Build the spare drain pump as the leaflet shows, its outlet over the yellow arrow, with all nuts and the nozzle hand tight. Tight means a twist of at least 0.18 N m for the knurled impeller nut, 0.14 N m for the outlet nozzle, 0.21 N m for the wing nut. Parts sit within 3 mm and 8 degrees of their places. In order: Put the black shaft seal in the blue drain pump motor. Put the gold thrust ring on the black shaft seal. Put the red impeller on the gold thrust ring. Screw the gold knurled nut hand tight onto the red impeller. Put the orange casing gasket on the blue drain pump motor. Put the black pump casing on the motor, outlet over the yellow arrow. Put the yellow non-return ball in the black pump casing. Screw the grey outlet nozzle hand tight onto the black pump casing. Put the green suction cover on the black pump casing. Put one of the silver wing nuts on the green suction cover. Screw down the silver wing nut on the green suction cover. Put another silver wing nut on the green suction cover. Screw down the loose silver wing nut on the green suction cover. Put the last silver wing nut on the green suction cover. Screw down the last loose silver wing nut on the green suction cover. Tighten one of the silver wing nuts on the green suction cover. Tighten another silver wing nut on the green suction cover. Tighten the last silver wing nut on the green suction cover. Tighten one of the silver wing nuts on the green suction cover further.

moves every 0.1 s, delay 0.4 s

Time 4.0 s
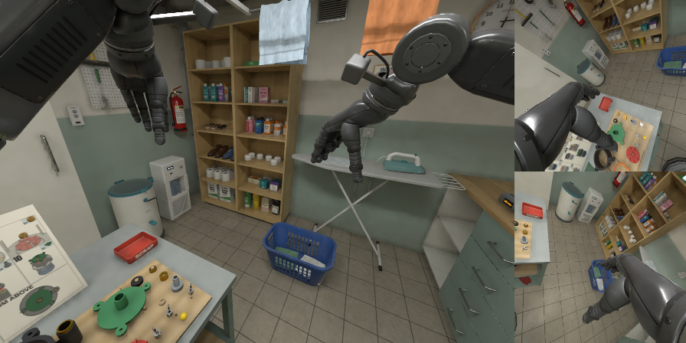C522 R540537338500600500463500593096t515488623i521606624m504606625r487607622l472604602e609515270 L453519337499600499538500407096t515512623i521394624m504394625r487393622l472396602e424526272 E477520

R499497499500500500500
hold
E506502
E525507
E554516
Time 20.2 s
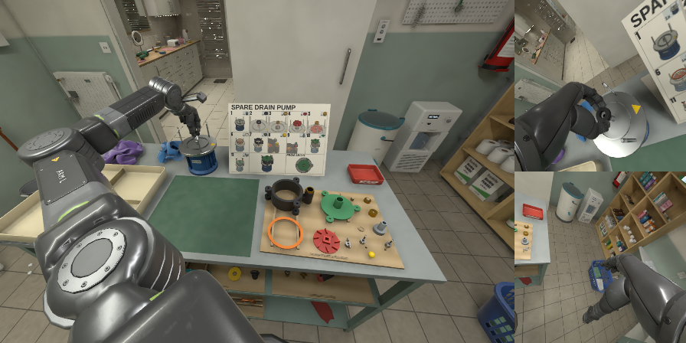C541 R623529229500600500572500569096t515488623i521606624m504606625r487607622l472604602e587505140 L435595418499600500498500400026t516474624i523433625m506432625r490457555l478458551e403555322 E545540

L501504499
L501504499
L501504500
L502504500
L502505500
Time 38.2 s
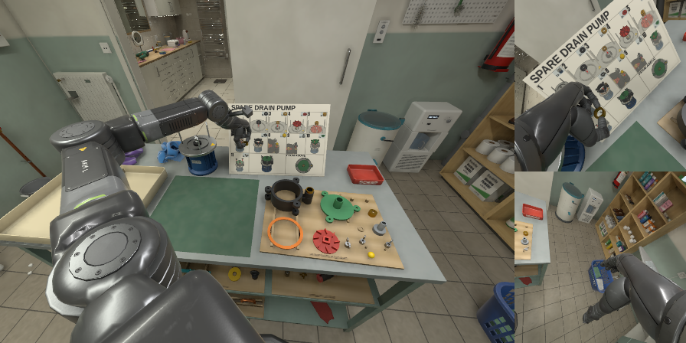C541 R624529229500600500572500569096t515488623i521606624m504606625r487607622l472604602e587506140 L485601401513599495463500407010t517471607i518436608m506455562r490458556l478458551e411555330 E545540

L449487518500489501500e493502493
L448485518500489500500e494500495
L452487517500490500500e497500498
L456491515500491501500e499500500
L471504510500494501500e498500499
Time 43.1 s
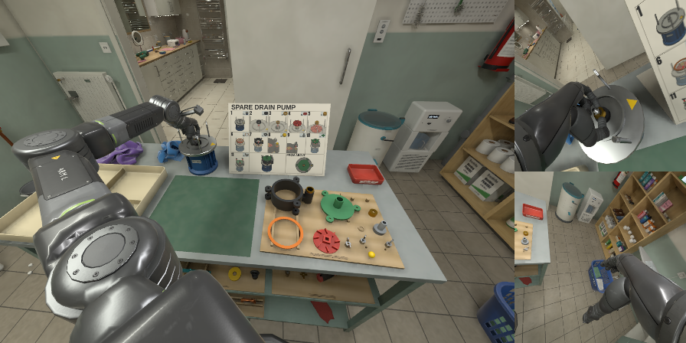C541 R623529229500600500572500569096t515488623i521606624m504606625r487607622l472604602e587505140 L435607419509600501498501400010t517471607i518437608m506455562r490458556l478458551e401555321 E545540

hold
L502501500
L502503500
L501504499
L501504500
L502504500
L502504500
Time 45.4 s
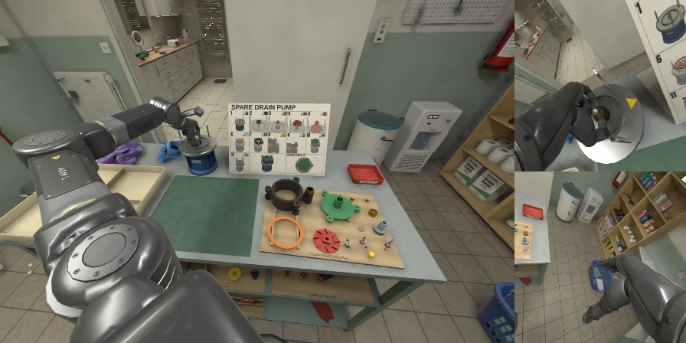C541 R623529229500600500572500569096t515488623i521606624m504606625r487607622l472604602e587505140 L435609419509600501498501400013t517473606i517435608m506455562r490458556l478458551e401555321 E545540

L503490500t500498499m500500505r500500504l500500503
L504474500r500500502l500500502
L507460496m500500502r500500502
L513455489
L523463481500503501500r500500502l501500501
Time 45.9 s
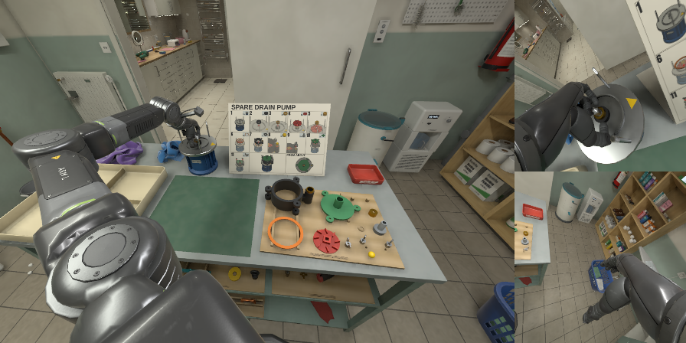C541 R623529229500600500572500569096t515488623i521606624m504606625r487607622l472604602e587505140 L435609419509600501498501400024t516481607i517428608m506457571r490460562l478460556e402555321 E545540

L533480472500506502500
L539494467500507502500
L542502466500507501500l500501501
L543507466499507501500
L543509466499507501500e499503500
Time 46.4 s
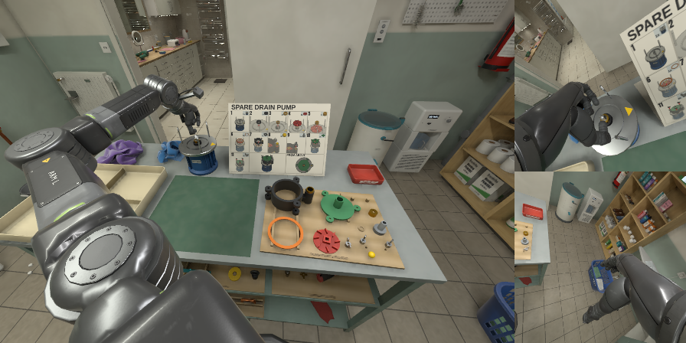C541 R624529229500600500572500569096t515488623i521606624m504606625r487607622l472604602e587505140 L440591414509600501496501400021t516478606i517428608m506457574r490459565l478460558e400554319 E545540

L544509466499507501500
L544509467500507500500
L543510468500507501500
L543510467500507501500
L543509467500506501500
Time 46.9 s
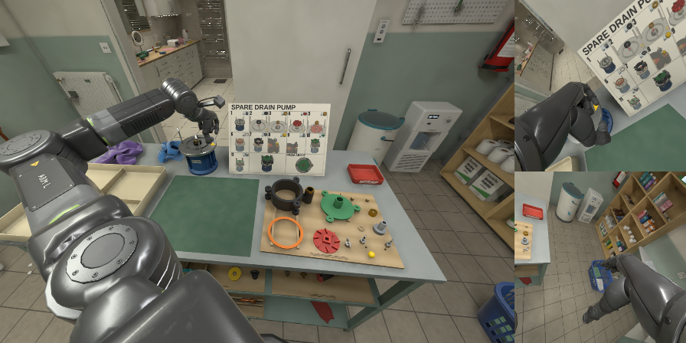C541 R623529229500600500572500569096t515488623i521606624m504606625r487607622l472604602e587505140 L461592396506600500483501401021t516478606i517428608m506457574r490459566l478461559e398554316 E545540

L543509466499506501500
L543509467499507501500
L543510467500507501500
L543510467500507501500
L543509467500507501500
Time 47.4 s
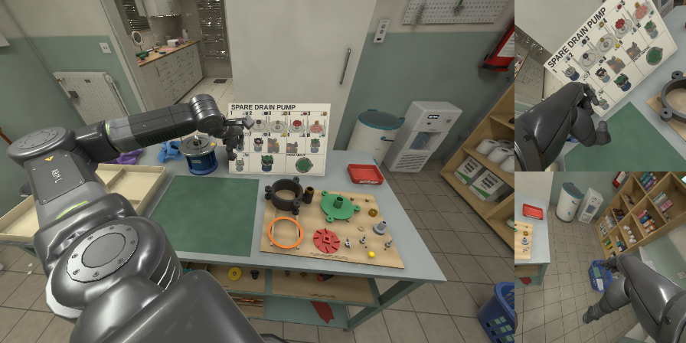C541 R623529229500600500572500569096t515488623i521606624m504606625r487607622l472604602e587505140 L484597378504600501471502404021t516478606i517428608m506457574r490459566l478461560e402554321 E545540

L541508467500506501500e533501525
L541509466500506501500e537500524
L541509467500507501500e540503523
L541511466500507501500
L541511466500506501500
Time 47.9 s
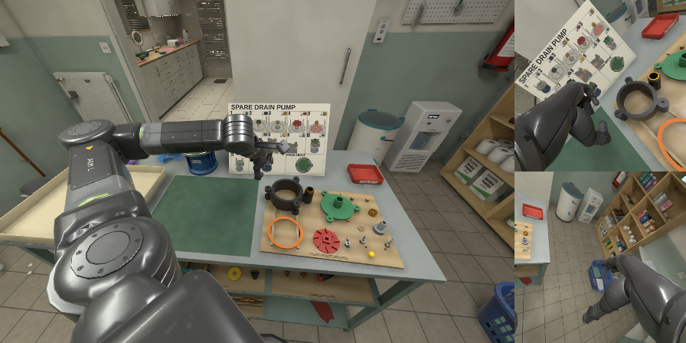C541 R623529229500600500572500569096t515488623i521606624m504606625r487607622l472604602e587505140 L506603359502600500459501409021t516478606i517428608m506457574r490459566l478461560e415556333 E545540

L542509465500506501500
L542509465500507501500
L542509466500507501500
L538515469500506500500
L533524473500505500500e544513499
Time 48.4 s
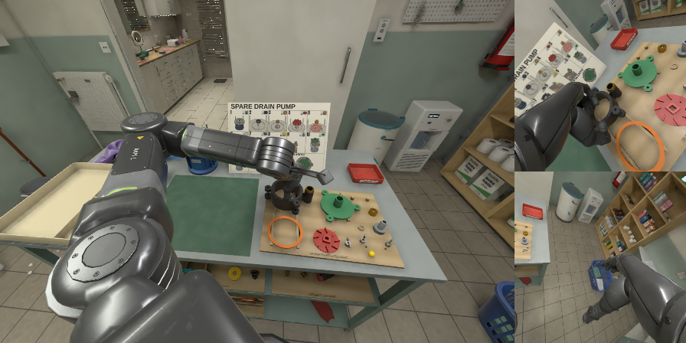C541 R623529229500600500572500569096t515488623i521606624m504606625r487607622l472604602e586505140 L527608341500600500449500414021t516478606i517428608m506457574r490459566l478461560e438557344 E545540

L524530480500504500500e532514497
L512528490500502500500
L503520497
L500508500
hold
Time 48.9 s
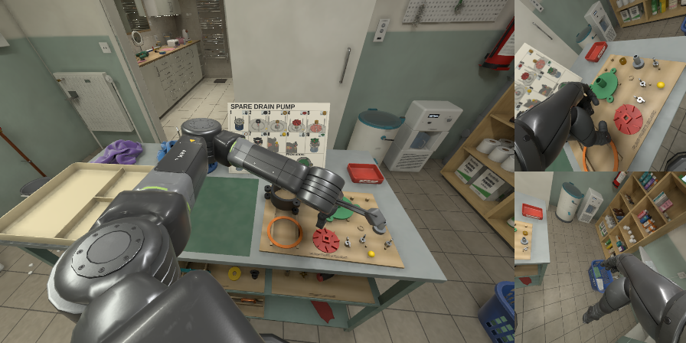C541 R623529229500600500572500569096t515488623i521606624m504606625r487607622l472604602e586505140 L548616323499600501439500420021t516478606i517428608m506457574r490459566l478461560e467564347 E545540

hold
hold
hold
L499500501
L497500501
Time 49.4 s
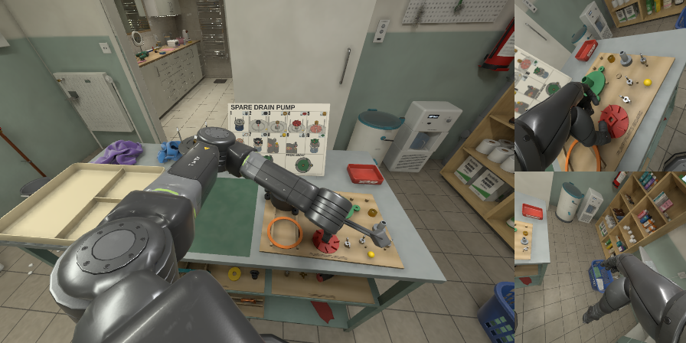C541 R623529229500600500572500569096t515488623i521606624m504606625r487607622l472604602e586505140 L552625320498600501438500421021t516478606i517428608m506457574r490459566l478461560e472568346 E545540

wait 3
Li499500501
Lt501503507i498495508
Lt501514515i497483515
Lt501525517i499472514
Lt500528510i500477508
Lt499519502
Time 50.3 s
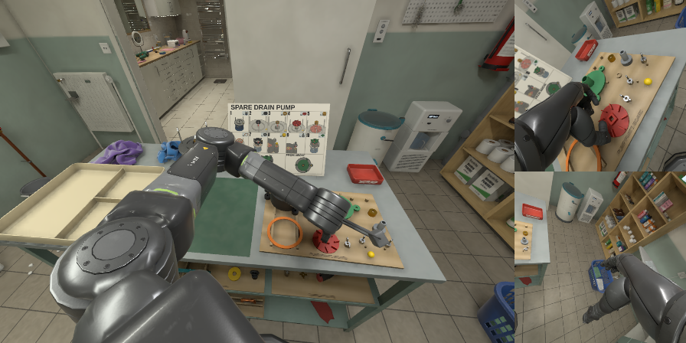C541 R623529229500600500572500569096t515488623i521606624m504606625r487607622l472604602e586505140 L551625320499600501438500422021t516478606i517428608m506457574r490459566l478461560e471568346 E545540

Lt498509499i501494499
Lt498504499
hold
hold
Lt500496501i500504501
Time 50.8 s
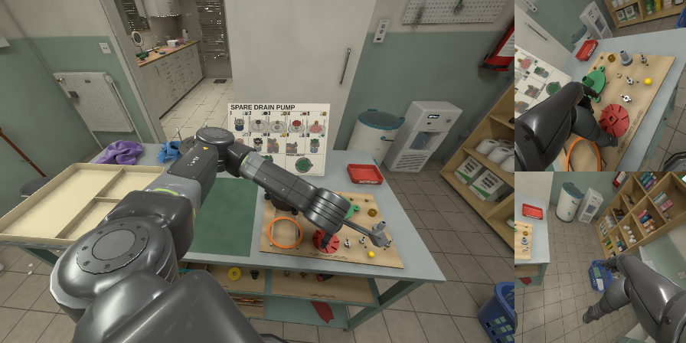C541 R623529229500600500572500569096t515488623i521606624m504606625r487607622l472604602e586505140 L551625320498600501438500421066t517508624i515398625m506457574r490459566l478461560e471568346 E545540

Lt500490501i500510502
Lt500489501i500511501
Lt500488500i500513500
Lt500489500i500511500
Lt500488500i500512500
Lt500498500i500502500
Lt500494500i500506500m500500499r500500499l501500499
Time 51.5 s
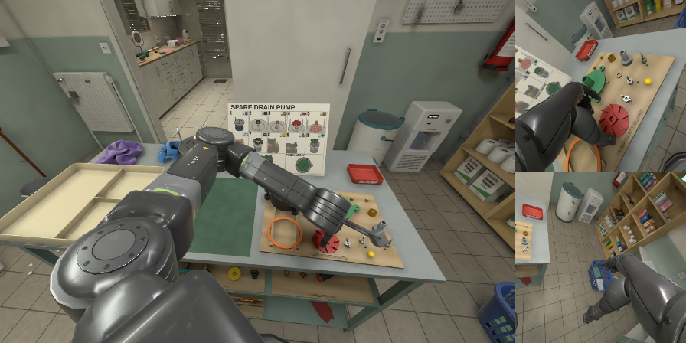C541 R623529229500600500572500569096t515488623i521606624m504606625r487607622l472604602e586505140 L551625320499600501438500421055t515501625i515406625m506457574r490459566l478461560e471568346 E545540

Lt500498500i500503500m500499500r501500500l501500500
Lt500497500i500505500
Lt500497500
Lt500499500i500502500
Lt500494500i500506500m500501498r499500499l500500499
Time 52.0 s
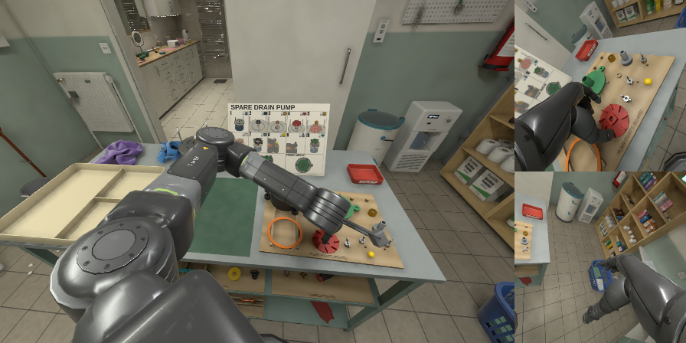C541 R623529229500600500572500569096t515488623i521606624m504606625r487607622l472604602e586505140 L551625320499600501438500421036t515489625i515419625m506457574r490460566l479461559e471568346 E545540

Lt500498500i499500500m500501500r499500500l500500501
L499503501i500499500l500500501
L499512500500501500500i500497500m500500501l500500501
L499519500
L499518500
L499515500
L499511500
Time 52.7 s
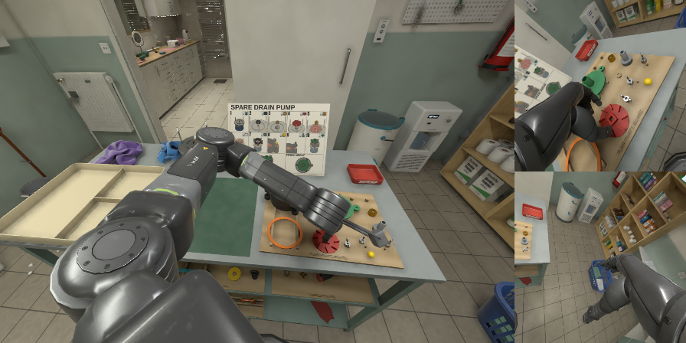C541 R623529229500600500572500569096t515488623i521606624m504606625r487607622l472604602e586505140 L551626320499600501438500422030t515485625i515422625m506457574r490460566l479461560e471569346 E545540

L499507500
hold
hold
hold
Lt500495500i500504500
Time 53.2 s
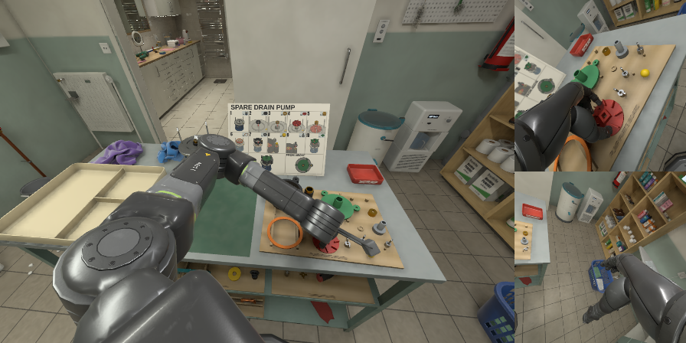C541 R623529229500600500572500569096t515488623i521606624m504606625r487607622l472604602e586505140 L551635320498600501437500422031t515485625i515421625m506457574r490460566l479461560e470574345 E545540

Lt500494500i500505500
hold
L499501500t500495500i500505500
Lt500495500i500505500
Li500505500
Lt500494500i500506500
Li500506500
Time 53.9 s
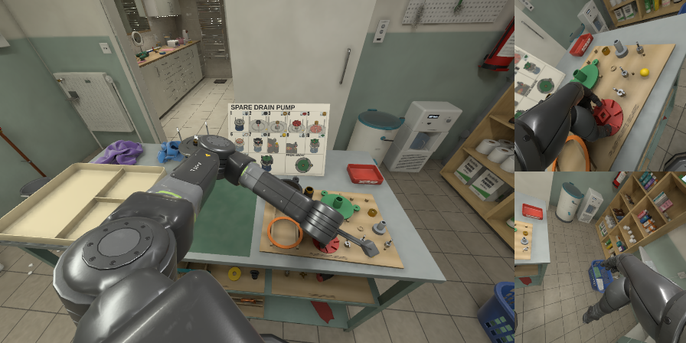C541 R623529229500600500572500569096t515488623i521606624m504606625r487607622l472604602e586505140 L551635320499600501437500422026t515482625i515425625m506457574r490460566l479461560e470574346 E545540

Lt500494500i500506500
Lt500493499i500507499
Lt501493499i501508499
Lt501494500i501507500
Lt501500500i500505500
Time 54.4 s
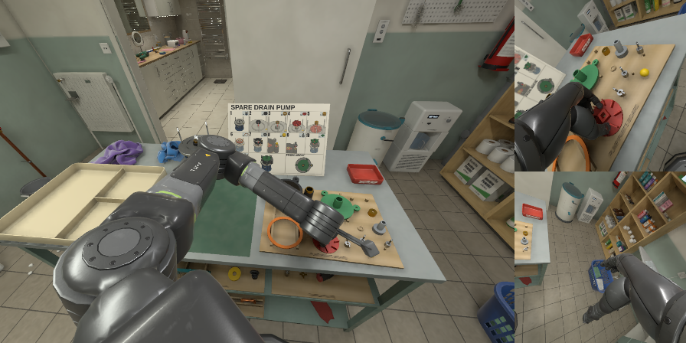C541 R623529229500600500572500569096t515488623i521606624m504606625r487607622l472604602e586505140 L551635320499600501437500422019t514477625i515430626m506457574r490460566l479461560e470574346 E545540

Lt501498499i500502499l500500499
Lt501493498i501506498m500500498r500500498l500500498
L499501500t501490497i501507497m500500497r500500497l501500497
Lt501490498i501507498m500500497
L499494500i501507498m500500497r500500497l501499497
L498479500m500500497r500500497e500486503
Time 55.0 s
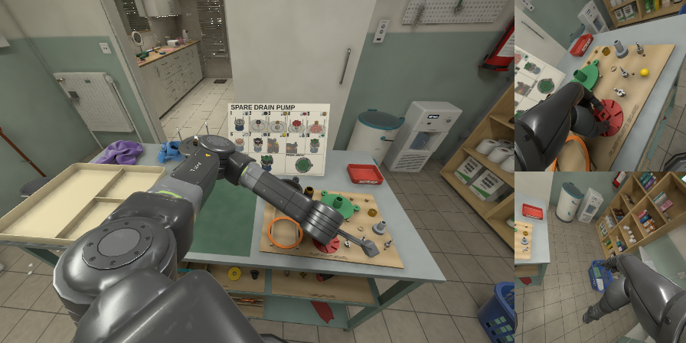C541 R623529229500600500572500569096t515488623i521606624m504606625r487607622l472604602e586505140 L551635320499600501437500422012t515474624i515437625m506457574r490460566l479461560e470574346 E545540

L495463503m500500497l500500498
L488453509i501508498m500500497r500500497l500500498
L478453517
L469462525500498500500m500500497r500499497l500499498
L463473530500497500500e448482498
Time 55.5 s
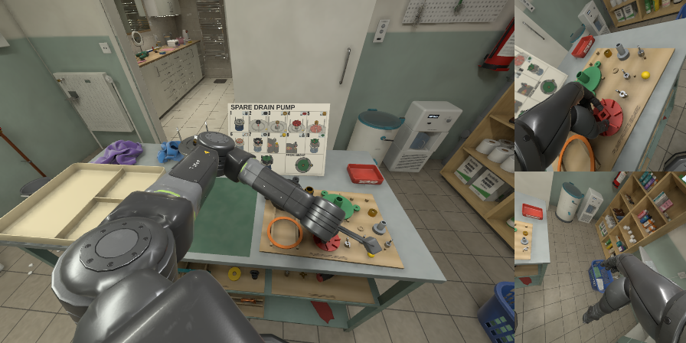C541 R623529229500600500572500569096t515488623i521606624m504606625r487607622l472604602e586505140 L550629320499600501437500422010t515472624i516437625m506456570r490460562l479460555e470571346 E545540

L459481533500497500500m500500497r500499498l500499498e442483493
L458485534500497500500
L458487534
L459486534500498501500t500492498m500499498r500499499l500499499
L460486534500497501500
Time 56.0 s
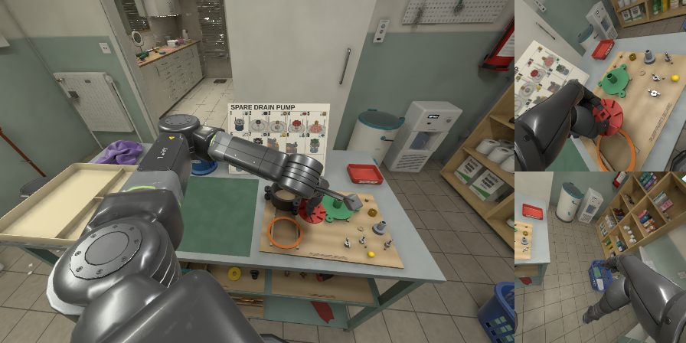C541 R623529229500600500572500569096t515488623i521606624m504606625r487607622l472604602e586505140 L536609332499600501440500420010t515472624i516438625m507456566r490459558l478460553e452560347 E545540

L460486535500497500500
L460487535500497500500t501492498r500499499
L459487536500497500500
L458486537500497500500
L459486536500497500500
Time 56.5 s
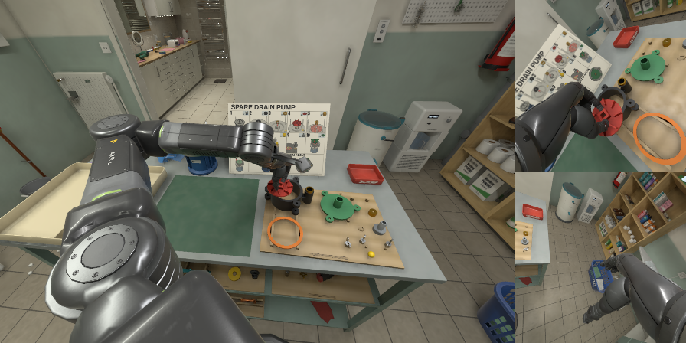C541 R623529229500600500572500569096t515488623i521606624m504606625r487607622l472604602e586505140 L514602351499600501444500417010t514472624i516438625m507455563r490458557l478458551e423555338 E545540

L461487536500497500500
L461487536500497501500
L461487536500498501500
L460486536501497500500e490503491
L460486535501497500500
